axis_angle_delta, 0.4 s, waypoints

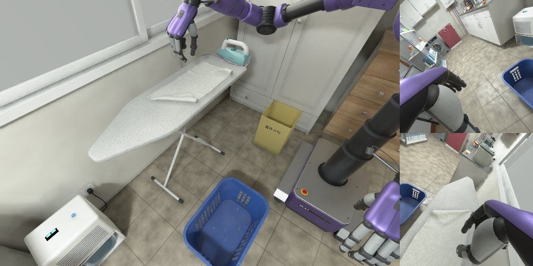R 415 -1045 1073, -17 2 -99, 97 -18 -17, 21, tips 26 49 218, 36 115 220, 4 77 130, -18 70 115, -37 68 104. L 662 -5 792, 0 0 -100, -100 0 0, 168, tips 26 18 216, 37 -182 218, 7 -183 219, -22 -184 213, -49 -181 180. Camera 1195 -331 1591, -51 -42 -75, -62 78 -1

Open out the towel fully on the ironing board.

right position: 9.6 9.7 -7.5; rotation: 0.02 -0.48 0.88 14.4; thumb: 0.0 -0.1 0.0; index: -0.1 0.1 0.0; middle: -0.1 0.0 0.0; ring: 0.0 0.0 0.0; little: 0.0 0.0 0.0
left position: 0.0 0.0 0.0; rotation: 0.06 0.97 -0.25 0.1; index: 0.0 0.0 0.0; middle: 0.0 0.0 0.0
